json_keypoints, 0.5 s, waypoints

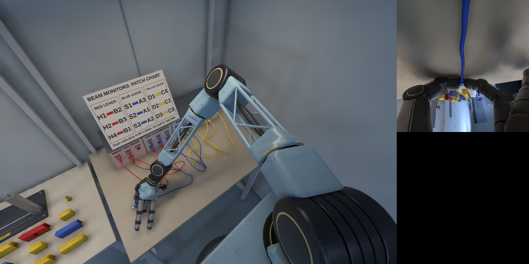R 599 250 9, 4 64 -77, -96 25 15, 6, tips 0 -18 157, 30 126 156, 0 12 160, -30 126 156. Camera 142 217 952, 51 -42 -75, -64 -77 0
{"arm": {"points": [594.1, 172.8, 101.0, 611.8, 246.4, 6.9, 586.7, 252.9, 11.0], "thumb": [0.0, -17.7, 156.9], "index": [30.3, 125.9, 155.5], "middle": [0.0, 11.9, 160.4], "ring": [-30.3, 126.0, 155.7]}}

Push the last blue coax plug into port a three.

{"arm": {"points": [594.3, 118.0, 201.4, 619.2, 189.5, 107.8, 600.9, 197.0, 110.8], "thumb": [0.0, -3.3, 148.7], "index": [30.3, 126.1, 155.4], "middle": [0.0, -13.1, 142.9], "ring": [-30.3, 126.6, 155.7]}}
